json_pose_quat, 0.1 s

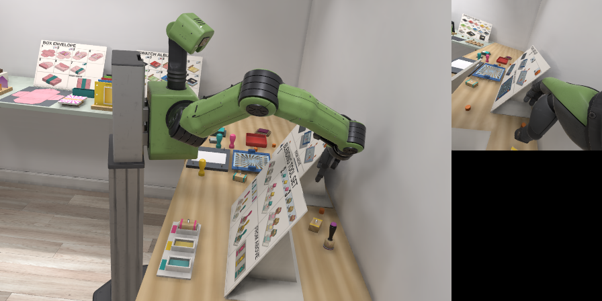R 464 -301 183, -15 25 -96, 58 81 12, 60, tips 15 9 125, 24 84 125, 6 84 125, -10 40 66. Base. Camera -137 -1252 675, 27 88 -39, 96 -25 10
{"arm": {"position": [0.464, -0.301, 0.183], "rotation": [0.108, -0.294, -0.945, -0.099], "gripper": 0.060, "thumb": [0.015, 0.009, 0.125], "index": [0.024, 0.084, 0.125], "middle": [0.006, 0.084, 0.125], "ring": [-0.010, 0.040, 0.066]}, "base": [0.000, 0.000, 0.000]}

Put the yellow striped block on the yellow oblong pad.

{"arm": {"position": [0.472, -0.318, 0.134], "rotation": [0.117, -0.323, -0.935, -0.082], "gripper": 0.059, "thumb": [0.015, 0.010, 0.124], "index": [0.024, 0.083, 0.125], "middle": [0.006, 0.085, 0.125]}}
